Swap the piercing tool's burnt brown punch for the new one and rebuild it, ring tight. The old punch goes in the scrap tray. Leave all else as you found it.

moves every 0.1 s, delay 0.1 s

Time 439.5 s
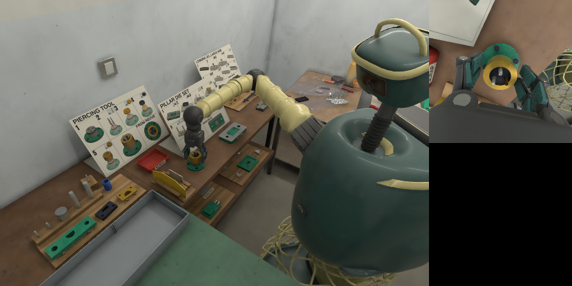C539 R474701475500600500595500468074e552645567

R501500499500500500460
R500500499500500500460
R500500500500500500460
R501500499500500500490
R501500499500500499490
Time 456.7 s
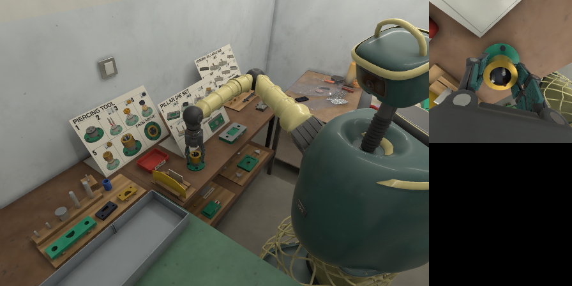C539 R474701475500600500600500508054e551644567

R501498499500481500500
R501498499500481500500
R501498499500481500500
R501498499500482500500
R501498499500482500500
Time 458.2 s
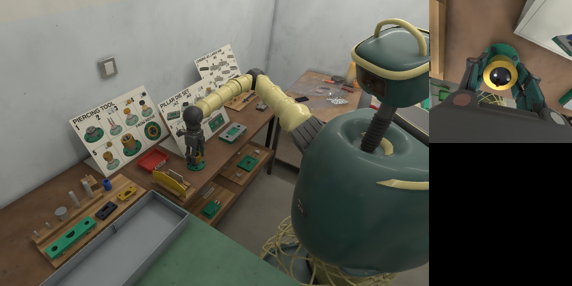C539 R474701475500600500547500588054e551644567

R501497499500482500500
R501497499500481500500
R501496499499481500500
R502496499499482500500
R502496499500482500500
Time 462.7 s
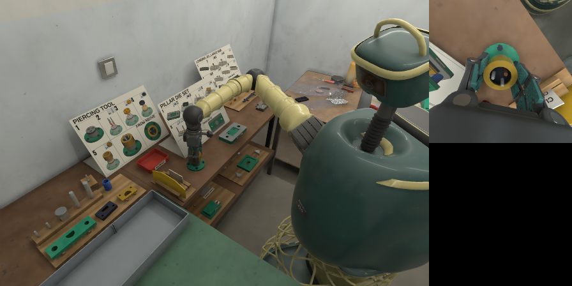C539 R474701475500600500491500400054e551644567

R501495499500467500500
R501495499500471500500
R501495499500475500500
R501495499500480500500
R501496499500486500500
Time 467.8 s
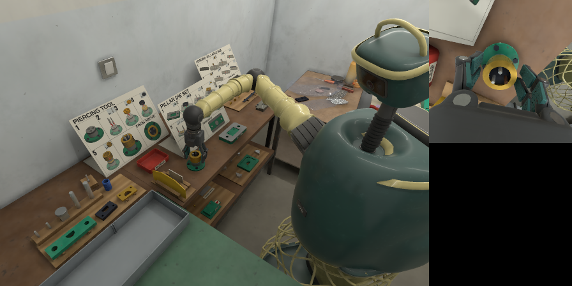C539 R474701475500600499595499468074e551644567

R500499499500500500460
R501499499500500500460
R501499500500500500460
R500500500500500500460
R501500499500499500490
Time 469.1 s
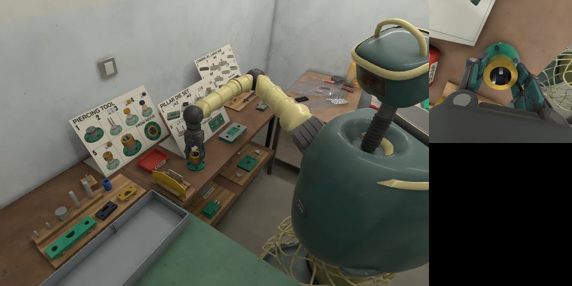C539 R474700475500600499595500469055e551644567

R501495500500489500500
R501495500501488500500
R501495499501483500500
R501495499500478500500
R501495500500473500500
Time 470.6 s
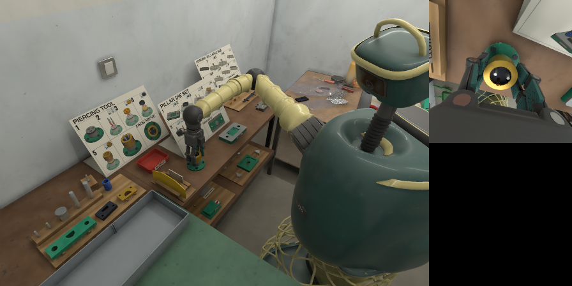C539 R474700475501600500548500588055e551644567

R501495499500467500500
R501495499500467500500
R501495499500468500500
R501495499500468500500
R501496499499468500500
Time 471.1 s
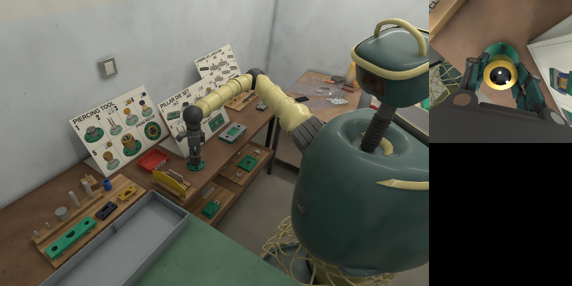C539 R474700475501600500490500599055e551643567

R501496499499468500500
R500499500500469500500
R500500500500472500500
R501500500500475500500
R501499499500481500500
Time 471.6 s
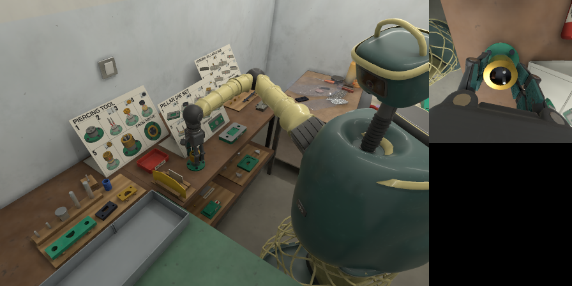C539 R474700475501600499433501574055e551644567

R500499499500488500500
R500499499500494500500
hold
hold
hold
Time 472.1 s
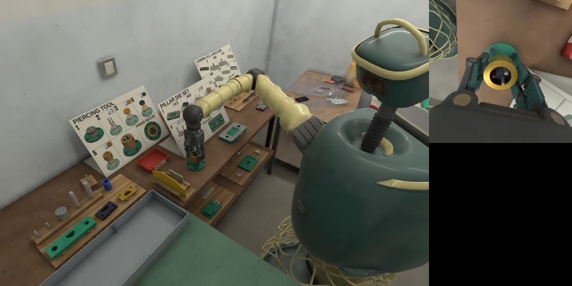C539 R474700475501600499422501562055e551644567

R500496500
R500494500
R500492499
R500490499
R501488499
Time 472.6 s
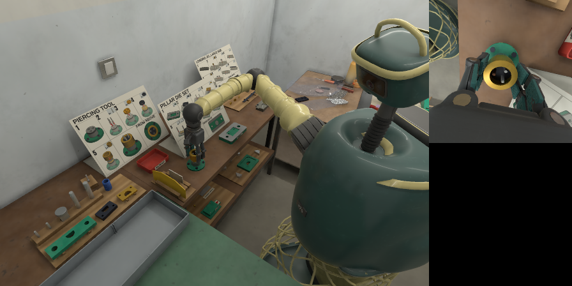C539 R474697475500600499422501563055e551643567

R501487499
R500485499
R500483499
R500482499501499500500
R499481499
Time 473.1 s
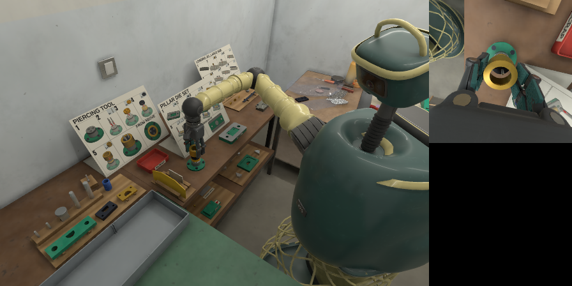C539 R474690475501600500422501562055e551642567

R494481498e493492498
R490484496
R486491494
R482494493
R482498492
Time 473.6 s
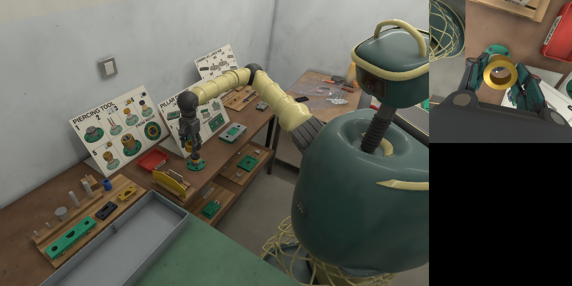C539 R468683473501600500421500562055e545634564

R481499492499499501500
R481499493
R482498493
R482498492
R481499492e484489491
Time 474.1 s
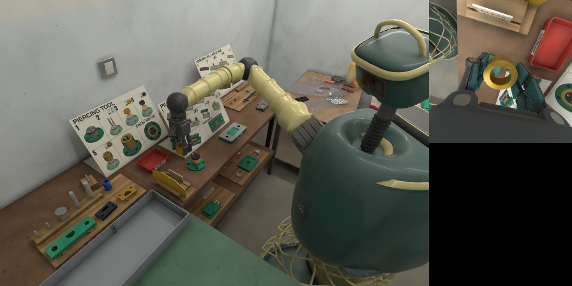C539 R459683469500600499421501561055e538627561

R481501493
R483504493
R488509495
R493514496500499500500
R497518499
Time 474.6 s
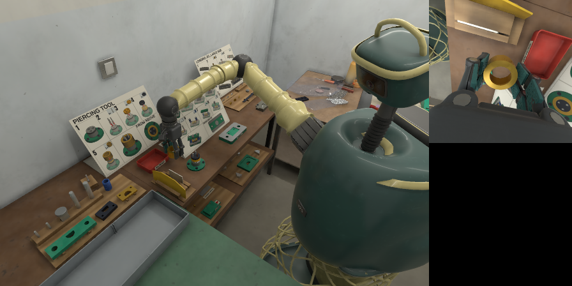C539 R450687466501600500421501561055e530621555

R499519500
R501519500500500501500
R501519499
R500518499
R500517500
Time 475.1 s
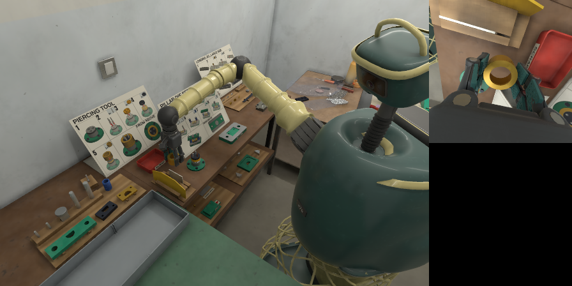C539 R449698466500600500420500561055e528623555

R501516500500499500500
R502515500
R501513499
R501511499
R501509499
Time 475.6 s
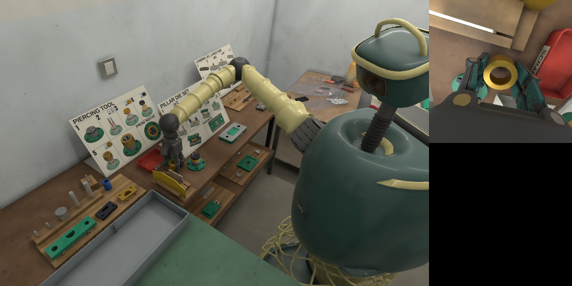C539 R449707466500600500420501560055e527624555

R500507499
R500505499
R500503499
R501501500
hold
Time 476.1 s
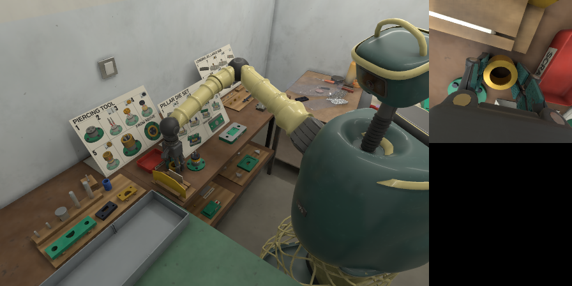C539 R449710466500600500420501560055e527625554

hold
R500499499
hold
hold
R501500499
R501501499
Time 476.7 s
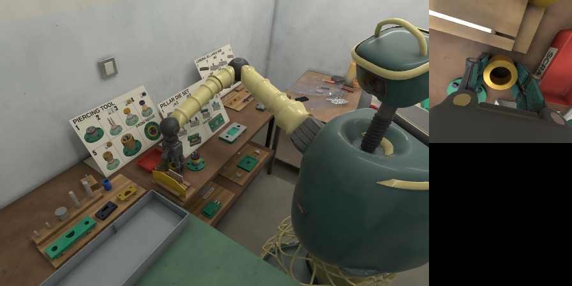C539 R449710466500600500420501560055e527625554

hold
hold
R500500500500500500515
R500500500500500500513
hold
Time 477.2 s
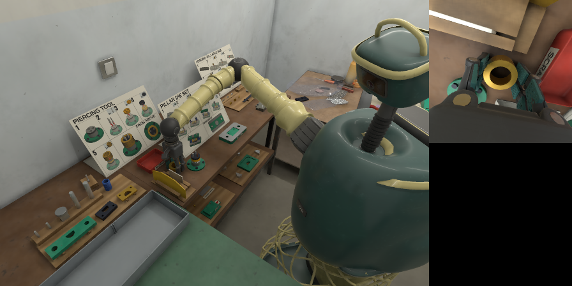C539 R449710466500600500420500560060e526625554

hold
R500498499
R500495499
R500490499
R501485499
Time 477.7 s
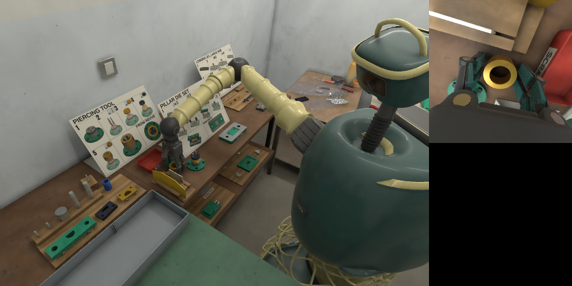C539 R449708466500600500420500560068e527625554

R501480499
R500476499
R500474500
R501473500
R505475501
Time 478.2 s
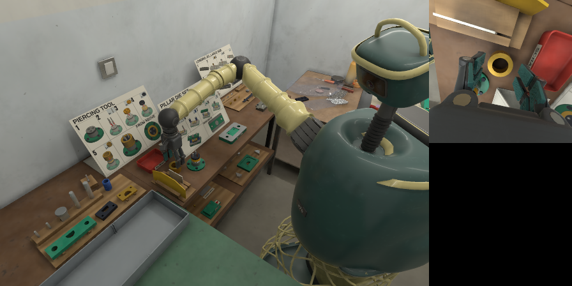C539 R450696466500600500420500560068e529622555

R509477503
R515483506
R520490507
R523495508
R524498508
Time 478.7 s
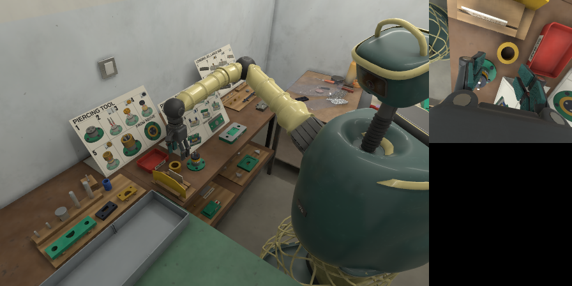C539 R458688469500600500420500560068e537627560

R525499508
R525500509
R523500508
R519500506
R514500505
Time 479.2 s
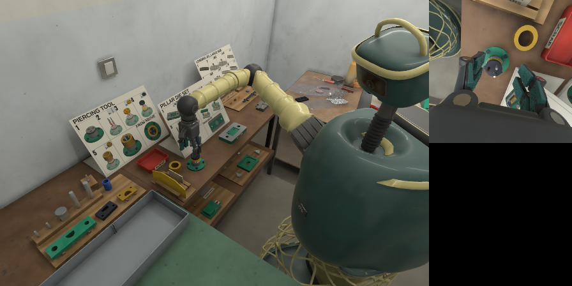C539 R470688474500600499420500560068e548639566

R510500504
R507500502
hold
hold
hold
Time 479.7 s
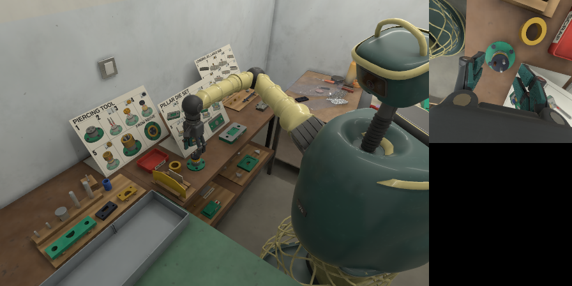C539 R474688475500600500420500560068e551642567

R500503500500500500486
R500507500
R501510499
R501512499
R501513499
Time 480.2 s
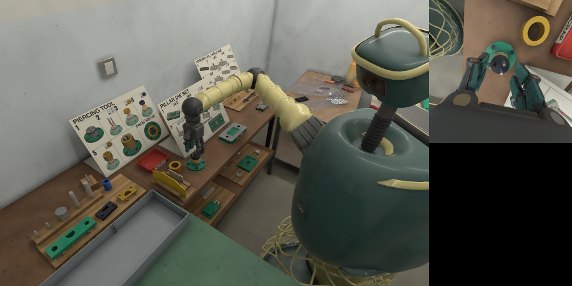C539 R474692475500600500420500560054e551643567

R501513500
R500511500
R500508499
hold
hold
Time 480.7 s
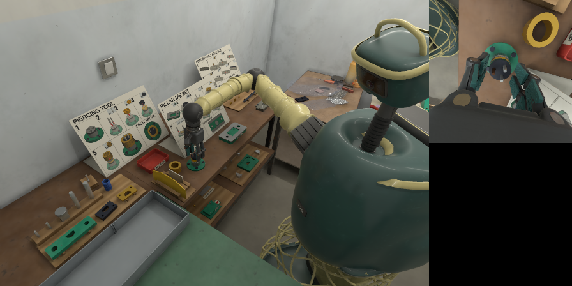C539 R474698475500600500420500560054e551644567

hold
R500500500500500500481
hold
hold
hold
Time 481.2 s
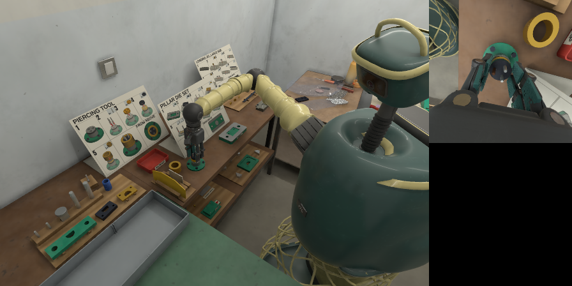C539 R474698475500600499420501560042e551644567

hold
hold
R500498499500500500504
R500497499
R500495500
R501493500
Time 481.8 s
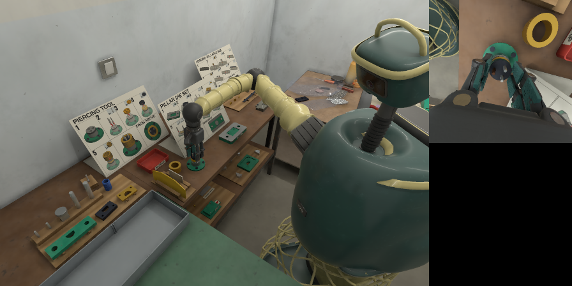C539 R474697475500600499420501560042e551644567

R501492499
R500492499
R500492499
R501492499
R501493499
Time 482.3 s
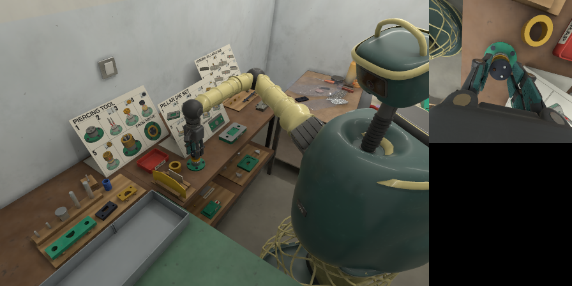C539 R474693475500600499420501560042e551643567

R500493500
R500493500
R500493499
R500494499
R500495499
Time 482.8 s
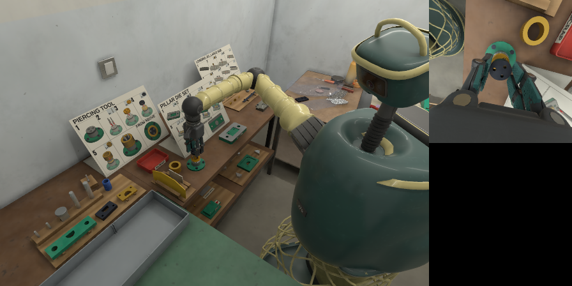C539 R474689475500600499420501560042e551642567

hold
hold
hold
R501497500
R501495501
R503495503
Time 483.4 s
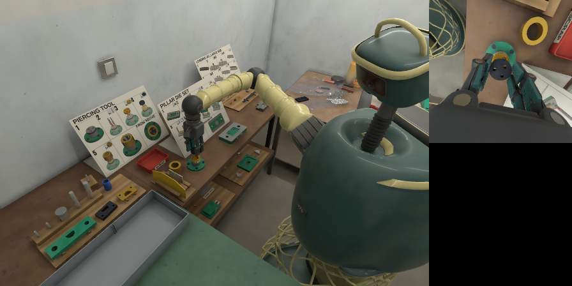C539 R474688475500600499420501560042e551643567

R506497506
R509498508
R510499510
R510499512
R512499514
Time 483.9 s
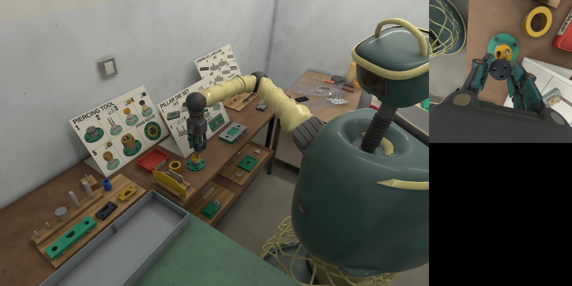C539 R478687480500600499420501560042e556648568

R514499516
R515499517
R516499518
R516500519
R516500519e522522500
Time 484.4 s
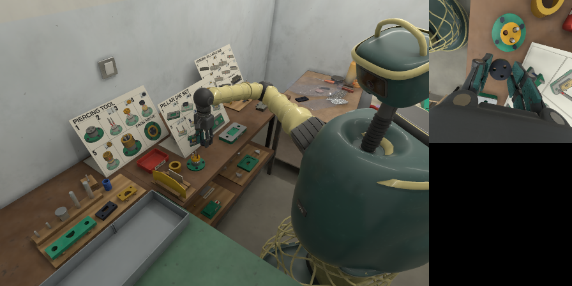C539 R486687490500600499420501560042e569666570

R515500518e521515500
R516500518e524511501
R516499519e525508501
R516500519e525506500
R515502519e527505500
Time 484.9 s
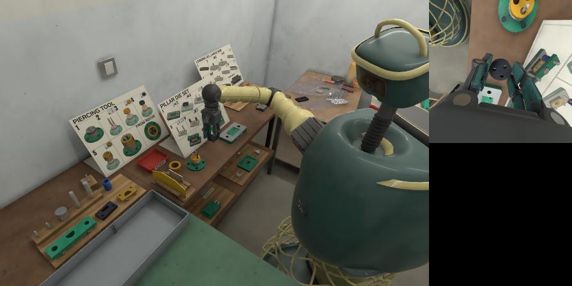C539 R494687500500600499420501560042e580672570

R514505517e528501501
R514510515e527499500
R511515511501500500500e526496501
R507519508e523493501
R504522505e518491501
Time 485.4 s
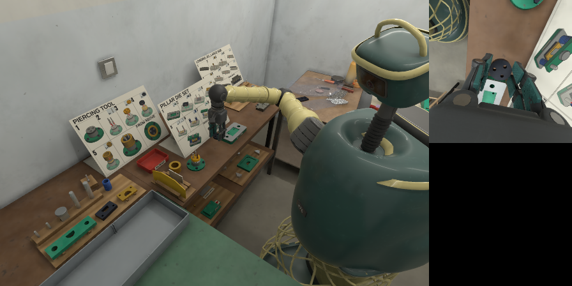C539 R501694508500600500420500560042e597672570

R502522502e512494500
R501520500
R501518499
R501516499
R500514499
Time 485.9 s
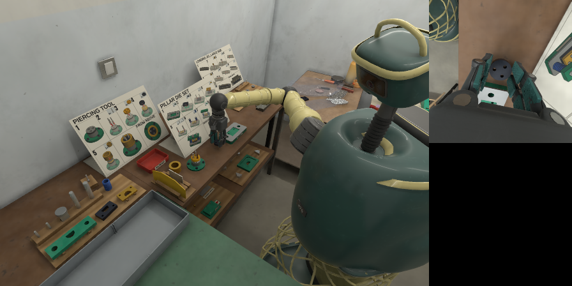C539 R502705509500600500420500560042e602671570

R499512499
R500510499
R501508500
R500505500
R500502500
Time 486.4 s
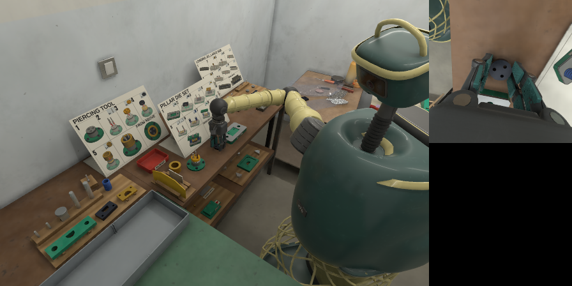C539 R501711509500600500420500560042e603671570

hold
hold
hold
R500500499500500500515
R500500499500500500513
hold
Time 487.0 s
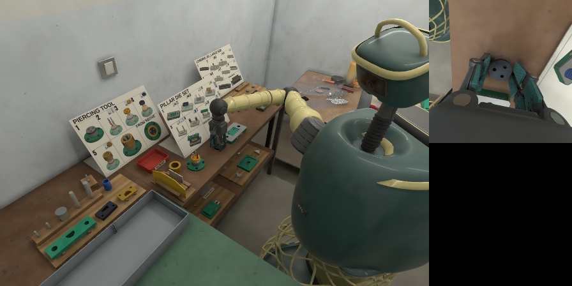C539 R501711509500600500420500560057e603671570

hold
R500499500
R500496500
R500493500
R500491499
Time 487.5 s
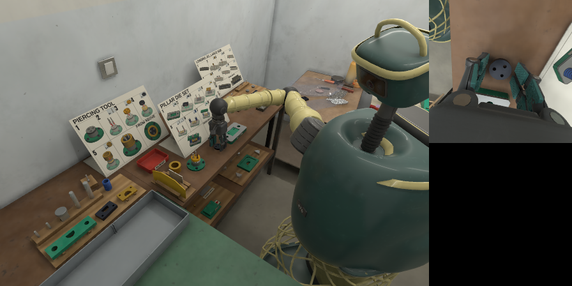C539 R501709509500600500420500560055e603671570

R500489499
R500486499
R500483499
R500480500
R500478500
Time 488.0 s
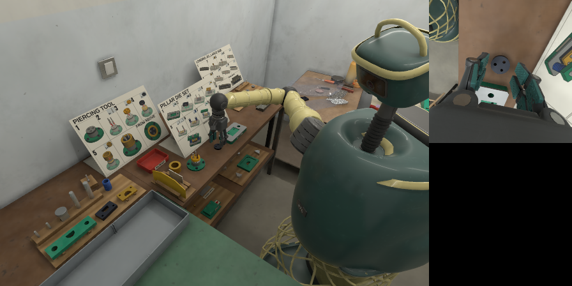C539 R501701509500600500420500560055e601671570

R500476500e494490502
R500475499e493482503
R497475496
R494477492
R489484487
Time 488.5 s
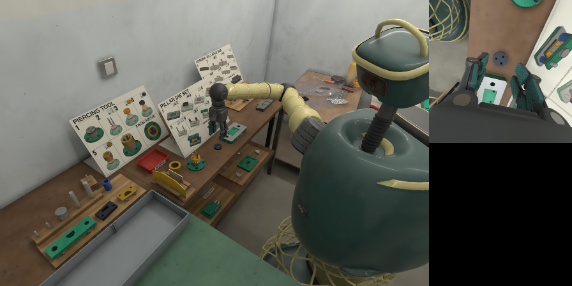C539 R500689508500600500420500560055e598666572

R486492481
R484498479
R483500479
R483500479
R483499478
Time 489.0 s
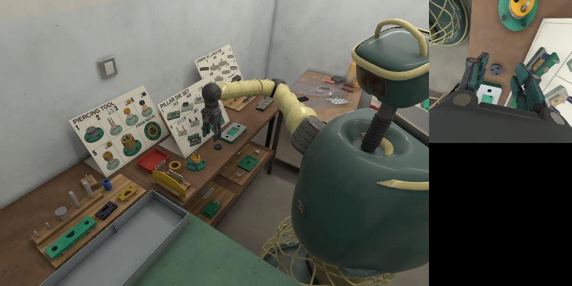C539 R491686497500600500420500560055e580658572

R484499478
R484500479
R484500479
R484500478
R483500478
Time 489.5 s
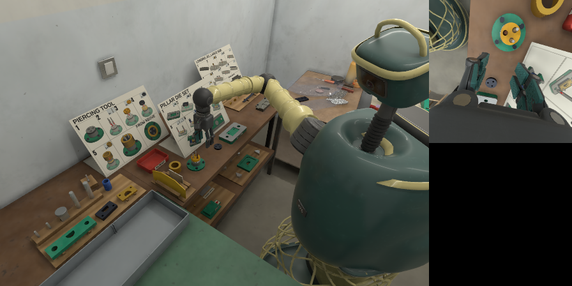C539 R482687485501600500420500560055e564650570

R483500479
R484502480
R485506482
R489512487
R494517492
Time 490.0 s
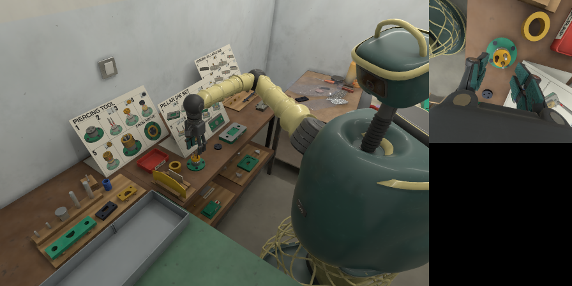C539 R474690476501600500420500560055e551644567

R499518497
R500517499
R500514499
R501511499
R502509500
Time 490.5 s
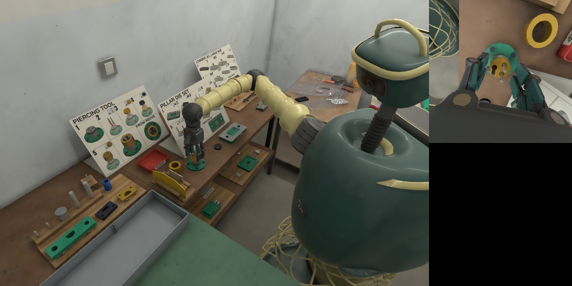C539 R473698475500600500420500560055e551645567

R501507501
hold
hold
hold
hold
R500500499500500500480
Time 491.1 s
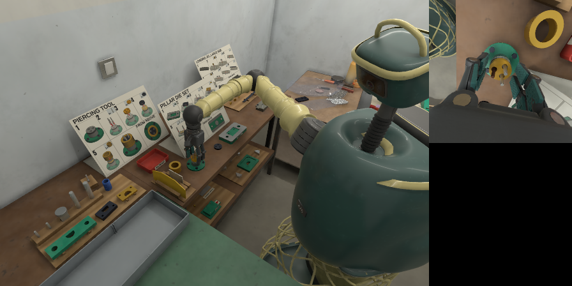C539 R474700475500600500420500560055e551645567

hold
hold
hold
hold
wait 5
R501499499
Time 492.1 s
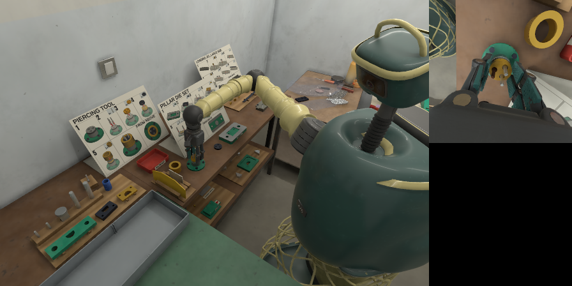C539 R474700475500600500420500560042e551645567

R501498499
R500496499
R500494499
R500492499
R500492500
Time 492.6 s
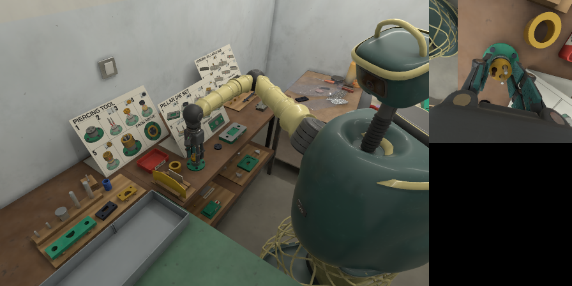C539 R474698475500600500420500560041e551645567

R500492500
R500493499
R500492499
R500492499
R501492500
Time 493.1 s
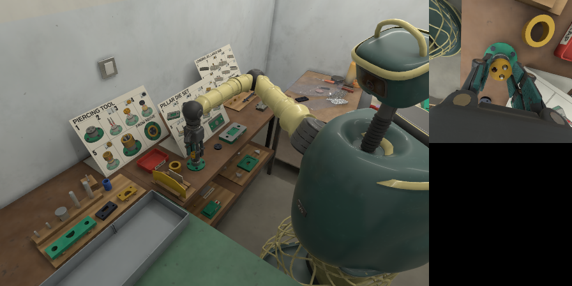C539 R474694475500600500420500560041e551645567

R501493500
R500492499
R500492499
R500493499
R500494500
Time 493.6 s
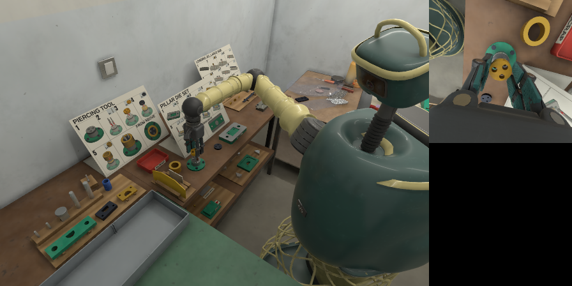C539 R474690475500600500420500560041e551644567

R500495500
R500496499
hold
hold
hold
R501497500
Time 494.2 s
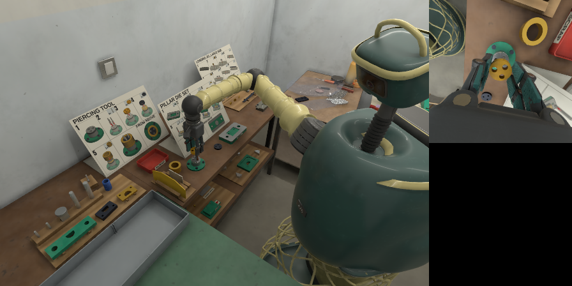C539 R474689475500600500420500560041e550644567

R502496501
R505496504
R507498506
R509499508
R510499510
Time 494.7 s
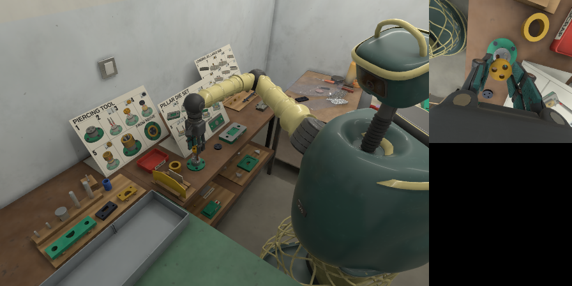C539 R476687478500600500420500560041e554646568

R512499512
R514499513
R515499514
R515500515
R515500515
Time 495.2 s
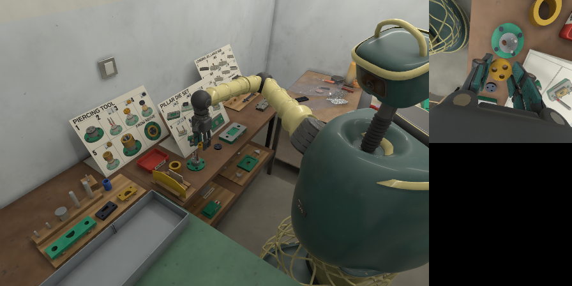C539 R484687485500600499420500560041e566652571

R515501515
R515505514
R513511512
R509516509
R506518505
